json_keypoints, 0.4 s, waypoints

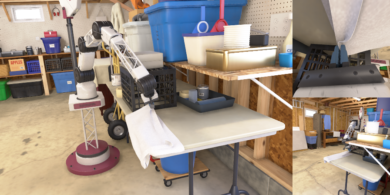R 403 -902 817, 23 44 -87, -97 2 -25, 3. Camera -3 -2274 1270, 25 93 -27, 96 -28 -6
{"arm": {"points": [375.0, -954.9, 921.4, 413.7, -902.2, 820.1, 391.8, -901.7, 814.5]}}

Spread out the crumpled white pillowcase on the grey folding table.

{"arm": {"points": [385.8, -944.9, 887.3, 425.6, -891.8, 786.5, 402.6, -891.2, 780.6]}}
